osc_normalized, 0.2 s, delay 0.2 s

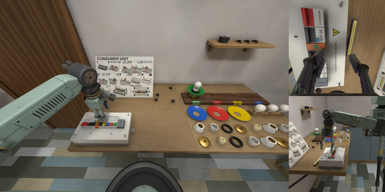R 565 213 103, 11 0 -99, 99 -1 11, 63. Base. Head 0 42. Camera 239 0 516, 74 0 -67, 0 -100 0

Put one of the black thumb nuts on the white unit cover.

[0.000, 0.001, 0.008, -0.001, 0.007, 0.001, -0.05, 0.000, 0.000, 0.000, 0.000, 0.000]
